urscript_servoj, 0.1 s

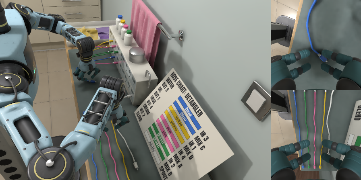R joints 76 76 -78 131 86 -91 55, 362 -262 907, 0 0 -100, 100 0 0, 24, tips 19 -20 109, 19 20 109, -19 20 109, -19 -20 109. L joints 46 47 -67 127 61 -99 -88, 344 144 817, -1 2 -100, 94 35 0, 23, tips 19 20 109, 19 -20 109, -19 -19 109, -19 19 109. Torso joints 656. Base. Camera 224 -723 1590, 31 65 -69, 93 -34 10
servoj([1.3212, 1.3200, -1.3658, 2.2919, 1.4966, -1.5827, 0.9661]) # right
rq_move(200) # right
set_thumb([0.019, -0.020, 0.109]) # right
set_index([0.019, 0.020, 0.109]) # right
set_middle([-0.019, 0.020, 0.109]) # right
set_ring([-0.019, -0.020, 0.109]) # right
servoj([0.8018, 0.8279, -1.1616, 2.2201, 1.0604, -1.7294, -1.5351]) # left
rq_move(202) # left
set_thumb([0.019, 0.020, 0.109]) # left
set_index([0.019, -0.020, 0.109]) # left
set_middle([-0.019, -0.019, 0.109]) # left
set_ring([-0.019, 0.019, 0.109]) # left
set_torso([0.656])
set_base([0.000, 0.000, 0.0000])

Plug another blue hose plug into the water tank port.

set_index([0.019, 0.021, 0.109]) # right
set_middle([-0.019, 0.021, 0.109]) # right
set_ring([-0.019, -0.021, 0.109]) # right
servoj([0.7857, 0.8205, -1.1480, 2.2113, 1.0530, -1.7344, -1.4223]) # left
rq_move(200) # left
set_thumb([0.019, 0.019, 0.109]) # left
set_ring([-0.019, 0.020, 0.109]) # left
